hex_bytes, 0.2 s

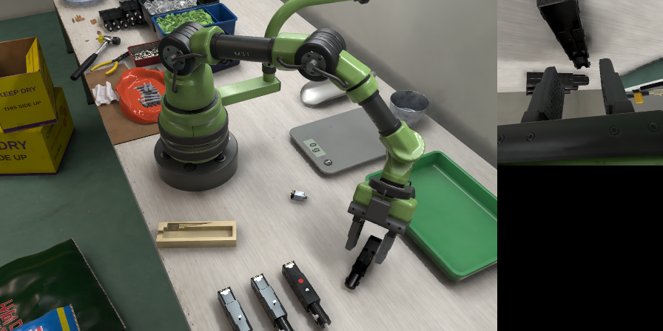R 196 647 508, -29 84 -46, 84 0 -53, 42. Camera 696, 0 67 74, 100 1 0

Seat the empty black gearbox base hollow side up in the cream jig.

84780586D8008008008E1
